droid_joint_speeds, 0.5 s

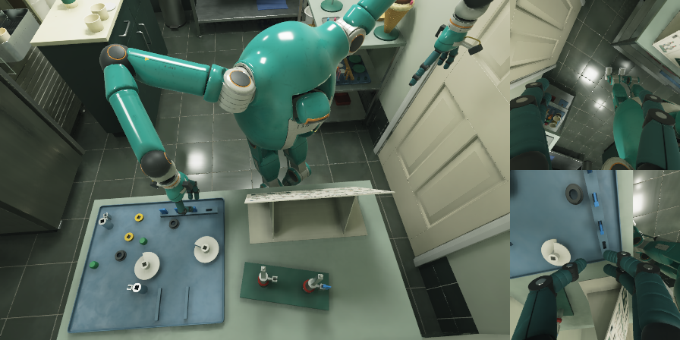R joints 85 146 -104 129 108 -62 -147, 157 -514 143, 10 12 -99, -76 65 0, 24, tips 0 -21 145, 12 20 147, -12 20 146. L joints 9 132 20 115 -44 88 -56, 300 321 360, 0 0 -100, 0 -100 0, 126, tips 0 75 145, 12 -74 147, -12 -74 147. Torso joints 484. Base. Camera 584 -516 939, -44 26 -86, 55 83 -3

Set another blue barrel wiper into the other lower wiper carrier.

[0.01, -0.05, -0.43, -0.09, -0.10, 0.29, -0.54, 0.80, 0.000, 0.000, 0.000, 0.000, 0.000, 0.000, 0.000, 0.000, 0.000, 0.00, 0.00, 0.00, 0.00, 0.00, 0.00, 0.00, 0.00, 0.000, 0.000, 0.000, 0.000, 0.000, 0.000, 0.000, 0.000, 0.000, 0.000, 0.000, 0.000, 0.000]
